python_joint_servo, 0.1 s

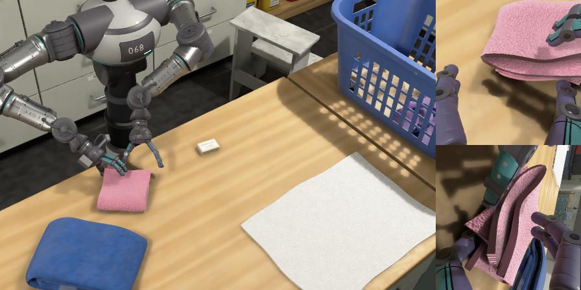R joints 112 79 45 119 -151 -15 60, 389 -238 30, 77 39 -51, 46 23 86, 40, tips 0 -26 96, 8 25 97, -8 26 97. L joints 96 -14 69 76 -133 -51 165, 396 -173 33, 66 -40 -64, -61 -78 -14, 83, tips 0 50 96, 8 -49 97, -8 -50 97. Torso joints 298. Camera 1234 -649 1076, -53 46 -71, 61 79 5
right.servo_j([1.956, 1.375, 0.777, 2.081, -2.642, -0.255, 1.039])
right.gripper.move(0.040)
right.move_thumb(0.000, -0.026, 0.096)
right.move_index(0.008, 0.025, 0.097)
right.move_middle(-0.008, 0.026, 0.097)
left.servo_j([1.681, -0.245, 1.197, 1.326, -2.314, -0.884, 2.871])
left.gripper.move(0.083)
left.move_thumb(0.000, 0.050, 0.096)
left.move_index(0.008, -0.049, 0.097)
left.move_middle(-0.008, -0.050, 0.097)
torso.move(0.298)

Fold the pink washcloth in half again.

right.servo_j([1.935, 1.373, 0.790, 2.073, -2.662, -0.249, 1.055])
right.gripper.move(0.047)
right.move_thumb(0.000, -0.033, 0.096)
right.move_middle(-0.008, 0.026, 0.096)
left.servo_j([1.638, -0.263, 1.200, 1.272, -2.334, -0.871, 2.846])
torso.move(0.299)
